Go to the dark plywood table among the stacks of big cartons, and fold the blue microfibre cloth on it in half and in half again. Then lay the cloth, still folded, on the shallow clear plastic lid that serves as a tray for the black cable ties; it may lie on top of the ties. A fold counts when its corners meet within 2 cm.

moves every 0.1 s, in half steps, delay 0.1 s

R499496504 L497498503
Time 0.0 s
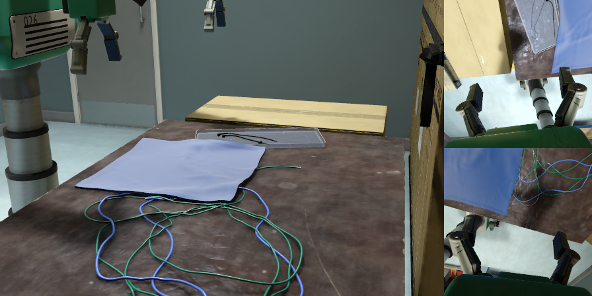C519 R449533467500600500478500403116e388432505 L497530586500600500478500402116e436444638

B502496499
B507487496
B514474493
B520461490
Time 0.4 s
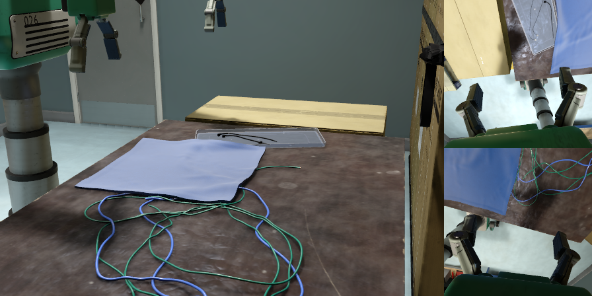C519 R450532464500600499477499403116e389432499 L499530582500600499477499403116e439444631

B524452488
R495506479 L497496480 B526447486
B527447486
B525451487
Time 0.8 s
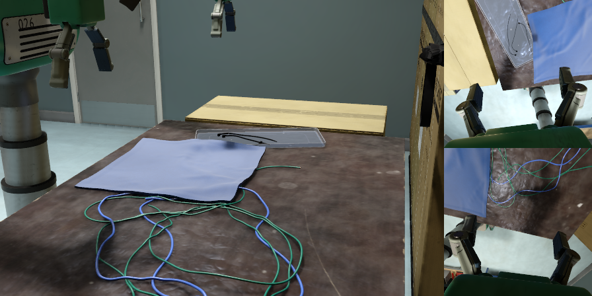C519 R450534432500600501473501404116e391432473 L504530549500600501473501404116e445444603

L498496512 B522459488
B517469491
B510481495
hold
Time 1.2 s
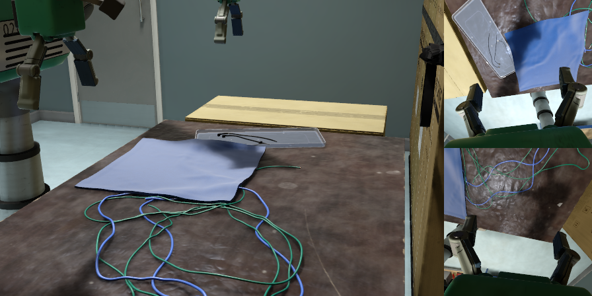C519 R449534414500600501470501404116e391431460 L506530529500600501471501404116e449444588

hold
hold
hold
hold
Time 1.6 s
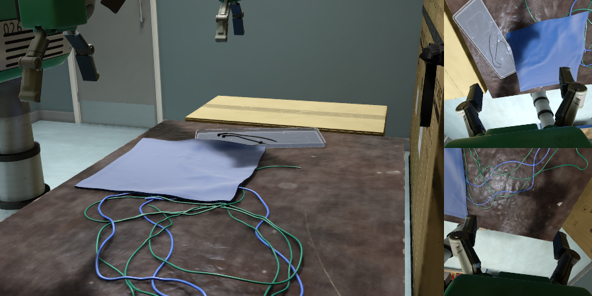C519 R450532418500600499470499404116e392431460 L507530533500600500471500404116e450444588

hold
hold
hold
hold
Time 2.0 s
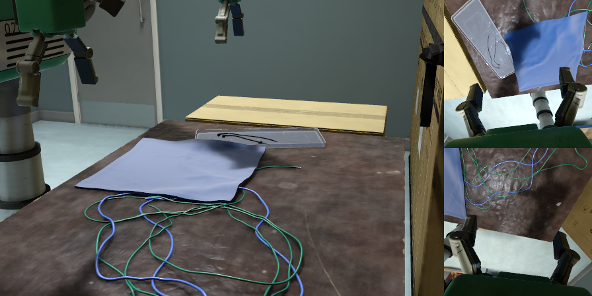C519 R449533415500600500470500405116e391432457 L506530530500600501470500404116e449444586

hold
R521508524499500497460 L507512505500500500460 B500500500
R544522543496500492460 L514526503500500500460
R565534557496500488460 L521538501500500500460
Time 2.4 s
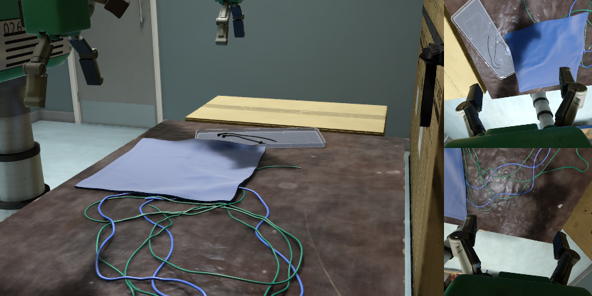C519 R454536419503600499470500404115e394433459 L508533530500600501471500404111e451446585

R574540566496500486500 L523544500500500500460
R582544575495500485460 L525548500498500499460
R585546579495500483460 L527550501498500499460
R588548582495500483460 L527552501
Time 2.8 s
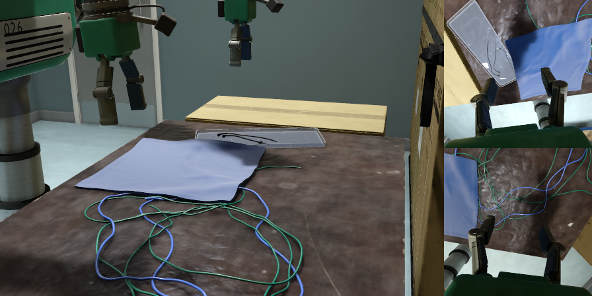C519 R469544432511599496470499405076e402436464 L513542529500600500471500404070e456451583

R588548580496500482500 L528552499
R587548579494500481500 L526554499
R585550577494500481500 L525556500
R582558575495500483500 L525562500
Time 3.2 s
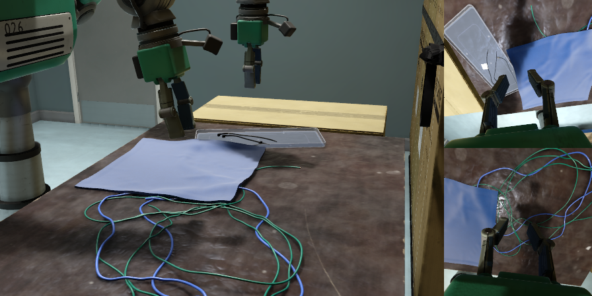C519 R490557450524597492470499405036e418447476 L520556529499600500471500404036e463462579

R577566572498500487500 L523570500
R562568558499500491500 L519574500
R549564547498500493500 L515570501
R537552534498500493500e538556511 L509556499
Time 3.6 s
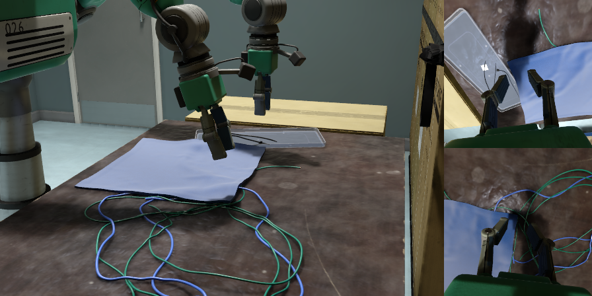C519 R505572463530595490470500405036e429460484 L525572528499600500470500404036e469473576

R525538526e528544499 L504542499
R512520513499500496500 L502520501
hold
hold
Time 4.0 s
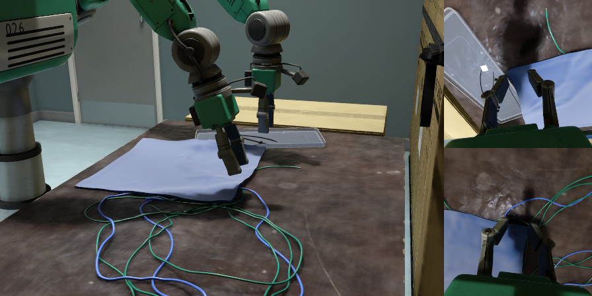C519 R509578466532594489470500405036e432466485 L526578528500600500470500404036e471477575

L496496501
hold
hold
R498496499
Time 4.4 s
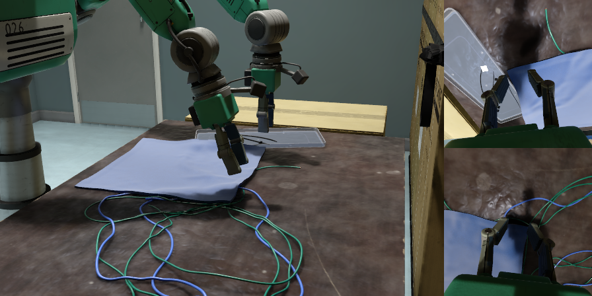C519 R509578466533594489470500405036e432465485 L526578528500600500471500404036e471477575

R496494499 L496494501
hold
hold
R497496501
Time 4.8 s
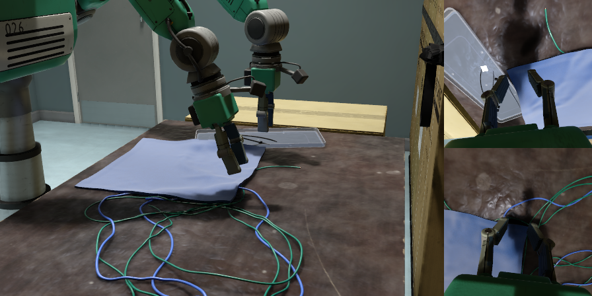C519 R508578466533594489470500405036e432465485 L526578528500600500471500404036e471477575

hold
Re507506487
Re505504474
Re504504465
Re504506463
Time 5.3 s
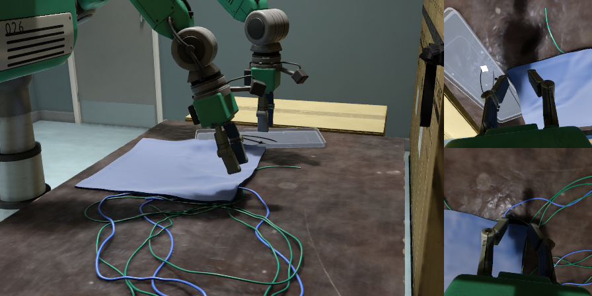C519 R508578466533594489470500405036e432465481 L526578528500600500471500404036e471477575

Re505506462
Re505506462
Re504508459
Re505510457
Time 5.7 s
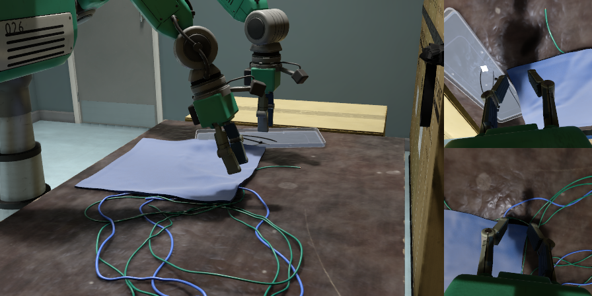C519 R508577466533594489470500405036e432464474 L526578528500600500471500404036e471477575

Re503512456
Re503514455
Re503516450
R497498501e503518448 L497498501
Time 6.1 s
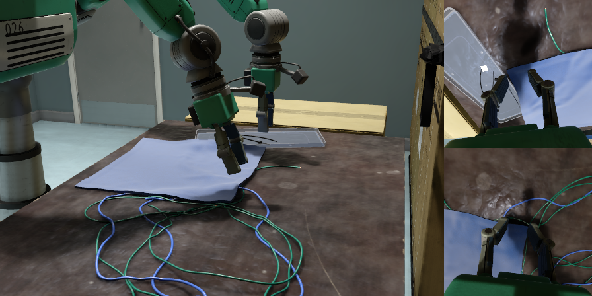C519 R508577466533594489470500405036e431465465 L526578528500600500471500404036e471477575

R497516503500504500500e511526474 L497516501500498500500
R494538504500508500500e521534507 L497538501500496500500
R495550509500510500500e524540515 L497552503500494500500
R495550509500508500500 L499552504
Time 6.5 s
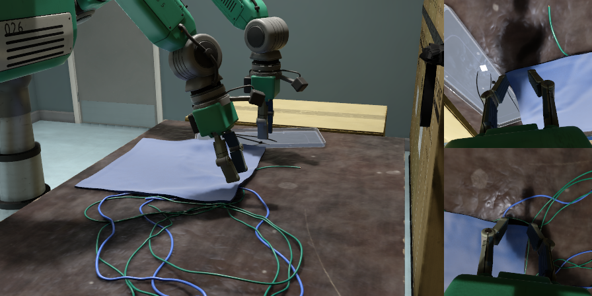C519 R508585467532594488465500406036e434470464 L526585528499600500473500404036e472482574

R495542502500506500500 L497544501
R497532503 L497532501
R497516501 L497516501
hold
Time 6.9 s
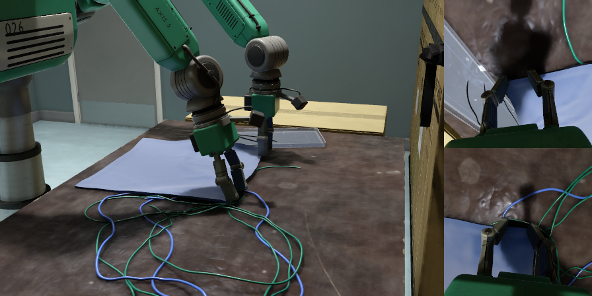C519 R508591467532594487463500407036e437474466 L526592528500600500474500404036e473487572

hold
R497504501498500499464 L497502501500498500464
L497504501
L497504501500500500500
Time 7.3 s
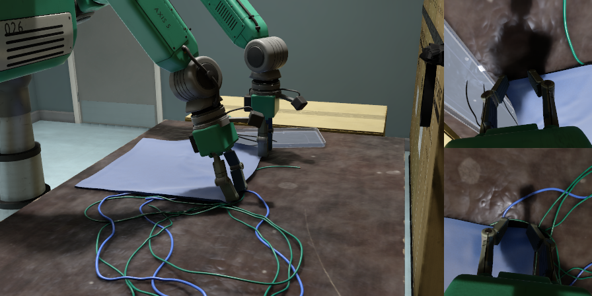C519 R508591467532594487462500407035e437474467 L526593528500600500475500403034e473487572

R497504501499498502500
hold
R496504499499500502500
hold
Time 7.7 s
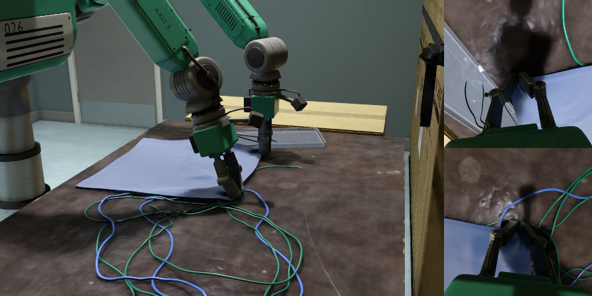C519 R508592468532594487463500407004e437475467 L526593528500600500474500403004e473487572

L499502504
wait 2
Re503512484
Re502516465
Re500520451
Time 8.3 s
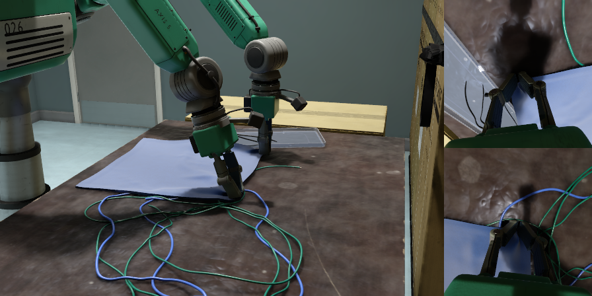C519 R508592468532594487463500407004e437475464 L526593528500600500474500403004e473487572

Re499524442
Re498528440
Re497534437
R496500499e496538439 L499500504
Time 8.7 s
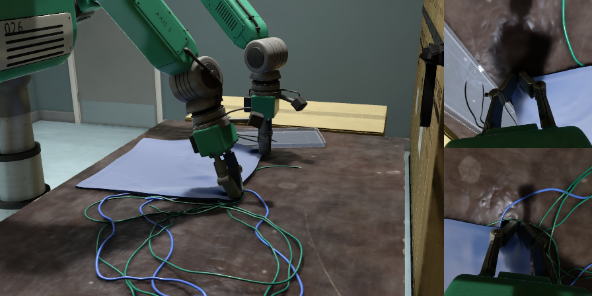C519 R508592468532594487463500407004e436479453 L526593528500600500474500403004e473487572

R489484502e492510463 L489484507
R477464505 L480464510
R463440510 L463442515
R448430516 L448430520
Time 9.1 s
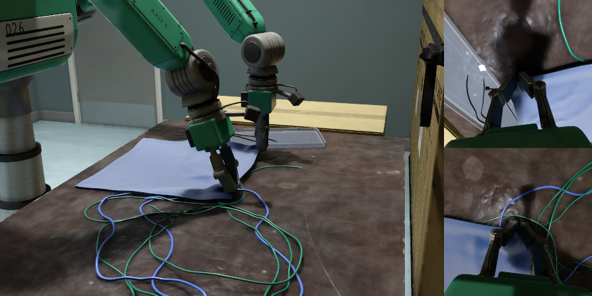C519 R504586468532594488463500407004e432474448 L522587529500600500474500403004e471479574

R435432522 L436430524e473424522
R426440523e461438501 L429438526
R421450525e461442503 L424448528
R415458525e461448508 L418456528
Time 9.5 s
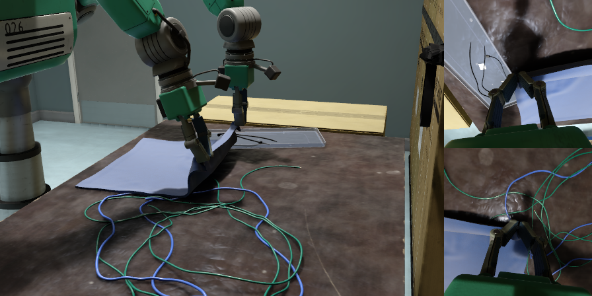C519 R491574473532594487463500407004e425462450 L510575533501600499474500403004e465465577

R410470526e464452517 L412466528
R408482527e470458524 L409480529
R409500529e481470529 L411500530
R412518528e495484532 L413516529
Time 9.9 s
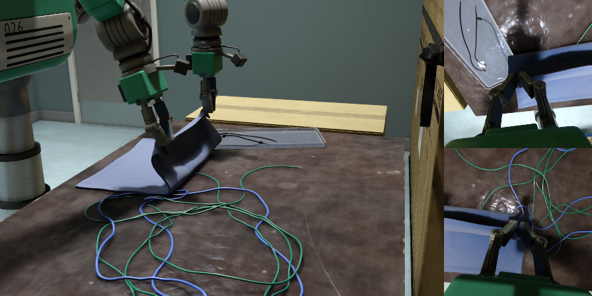C519 R470570479532594487463500407004e416448456 L489570539501600499474500403004e453450580

R414532527e508500524 L415530530
R415538525e519516507 L419536526
R420542523e529536483 L424540524
R429540520e533544478 L431536522
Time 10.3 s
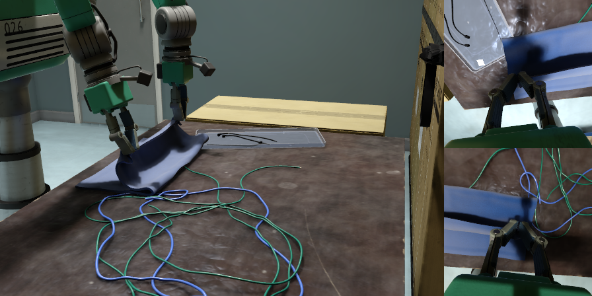C519 R453578485532594487463500407004e419451457 L472578545500600500474500403004e448448575

R445532517e530538487 L445528519
R457522514 L459522515
R473512510 L475512510
hold
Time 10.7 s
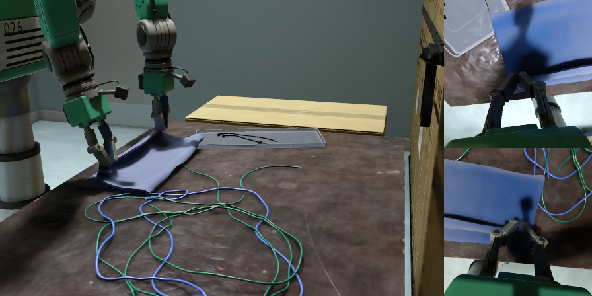C519 R444583487532594488463500407004e423457455 L463583547500600500474500403004e445449571

hold
L499498504
R497498501
Le512504508
Le519504517
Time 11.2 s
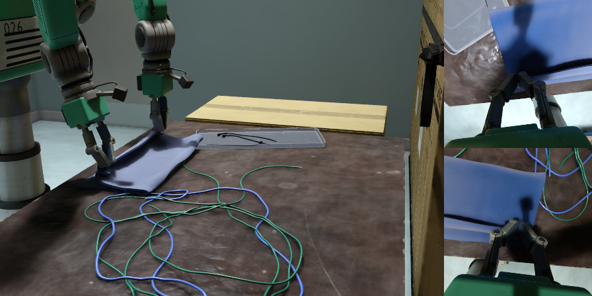C519 R444583487532594488463500407004e424457455 L463584548500600500474500403004e446449571

Le526506524
Le529506527
Le531508528
Le532510530
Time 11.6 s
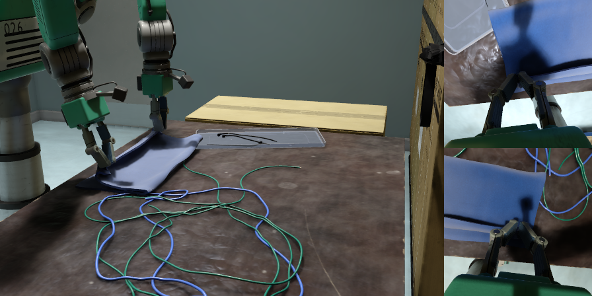C519 R444583487532594488463500407004e423457455 L463584548500600500474500403004e451450576

Le535512533
Le540514537
L497498503e541518540
R495500502 L487500506e524512523
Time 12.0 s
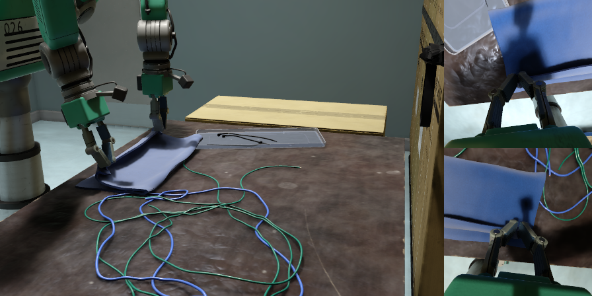C519 R444583487532594488463500407004e424457455 L463584548500600500474500403004e458452584

R492504504 L475504510
R490512503 L478512509e498506482
R494522500 L488522504e507518481
R500520500 L497518501
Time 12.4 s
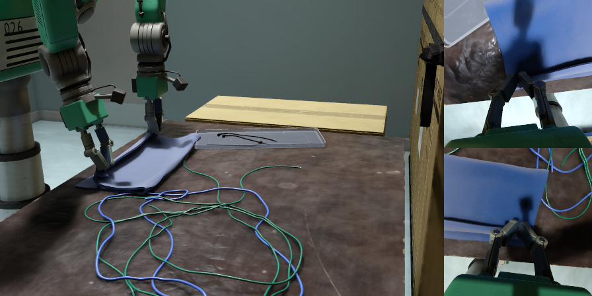C519 R443586488532594487463500407004e426461455 L459587549500600500474500403004e458454581

L499508502
R497498501
hold
hold
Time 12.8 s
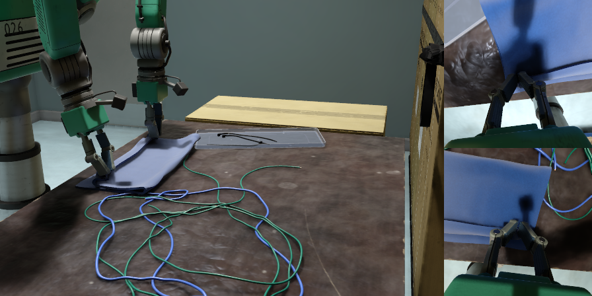C519 R443587488532594487463500407004e427462455 L459588549500600500474500403004e458454580

R498498499500502500528 L499498502500502500528
hold
L497498503500500500500
hold
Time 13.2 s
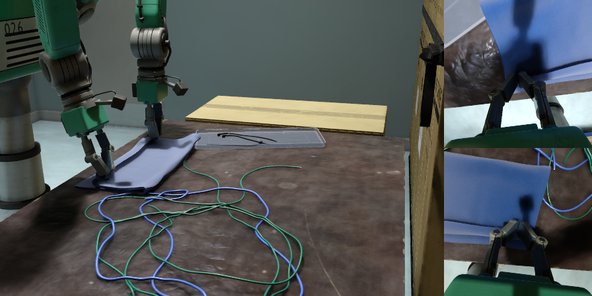C519 R443588488532594487462500407011e427462455 L459588549500600500474500404014e458455580

hold
hold
hold
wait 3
R499496502 L500496500
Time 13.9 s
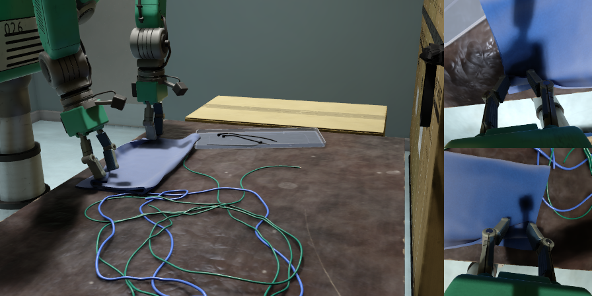C519 R443588488532594487462500407032e427462455 L459588549500600500474500404032e458454580

R499474502 L499472502
R499446504500498500500 L499446502
R500438523497492501500 L503438503500506500500
R504448548497484503500 L509450503500516500500
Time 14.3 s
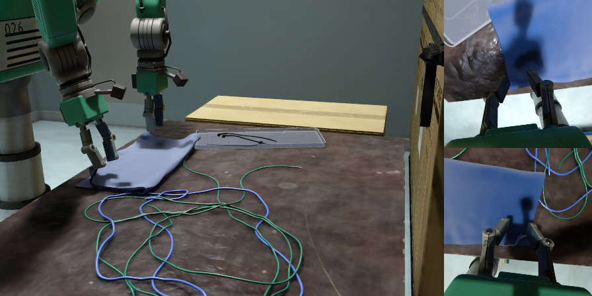C519 R443579489532594488464500407032e421453457 L460579549500600500472500404032e458450589

R511468559495470507500 L516470503500532500500
R512484555496454511500 L518484502500546500500e533518545
R510492555495446513500 L518492502500552500500e536524542
R510492561496444511500 L516494502500554500500e533526539
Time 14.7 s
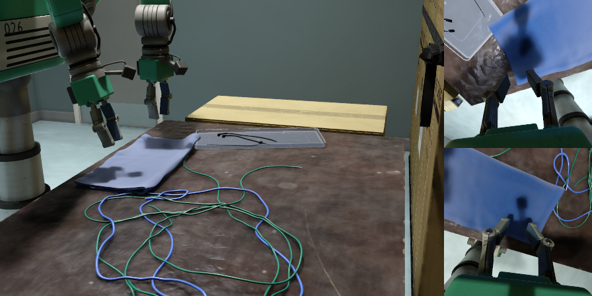C519 R445575501527596493494495400032e418447469 L464575549500600500445500417032e463452599

R510492569494444511500 L516494502500554500500e530526536
R511494572493442513500 L519494500500554500500e529526533
R512496574495442513500 L521494501498554499500e527526533
R513496572496444511500 L522496499500554500500e525526530
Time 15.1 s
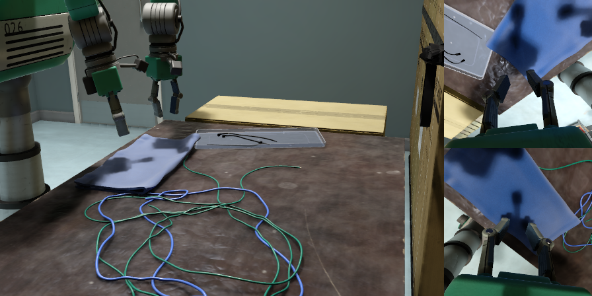C519 R448574517520598499536492407032e420450474 L468574550499600499416499445032e469457606

R510496569496444511500 L522494499501554498500e522526527
R508496568495442513500 L519494500501554498500
R509496565495442513500 L517496500500554500500
R508496560494444511500e540558499 L515496499500554500500
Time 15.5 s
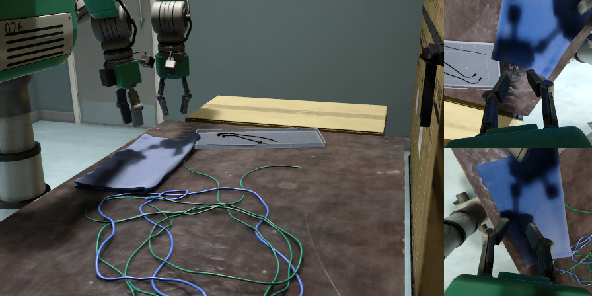C519 R451574531510599502571494430032e429460473 L473574550500600500401499483032e473461611

R508498560497448509500 L517496500500552500500
R509500565497454509500 L519498500501546498500
R511504572497462508500 L519504500499536497500
R511510578498470506500 L519510500500528500500e517530512
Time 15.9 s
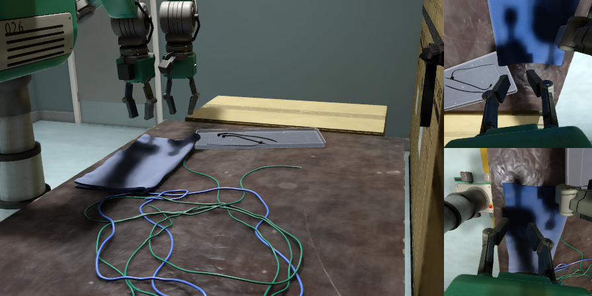C519 R453574544503600501590498456032e434468476 L477574550500600500401500514032e475464614

R510512569499478504500 L519512500500520500500
R509512554499484502500 L515510499500516500500
R505506529500490500500 L507506498500510500500
hold
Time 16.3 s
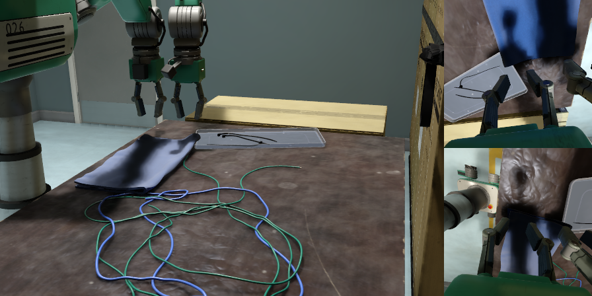C519 R456577558500600499596500471032e438478488 L481577550499600500404499529032e477470616

R496496499
hold
hold
hold
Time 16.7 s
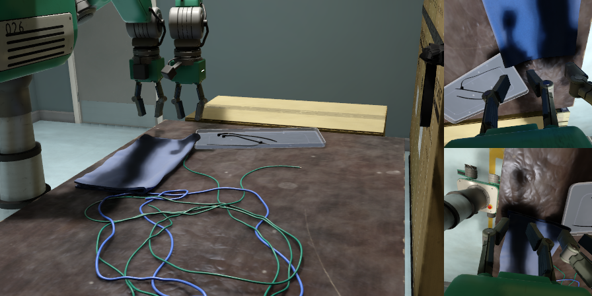C519 R456577558500600500596500471032e438478488 L481577550499600500404500529032e477470616

R496520499500506500500e508520501 L485518501500492500496
R494542498500514500500e516542502 L472540501500486500500
R494552498500514500500e520554498 L470552500501484498500
R497550497500512500500e519558494 L475550498501486498500
